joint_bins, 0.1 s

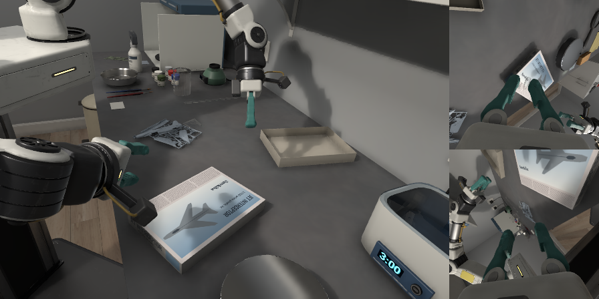R joints 61 83 64 114 -17 38 3, 402 -33 939, -8 87 -48, -14 -49 -86, 35. L joints 46 54 28 95 18 36 -26, 508 267 908, 25 -48 -84, 23 -81 53, 15. Torso joints 708. Camera 660 -346 1215, -28 80 -53, 93 37 7

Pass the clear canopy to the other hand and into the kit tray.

128 125 127 134 116 116 116 122 119 133 116 115 122 126 137 37 128
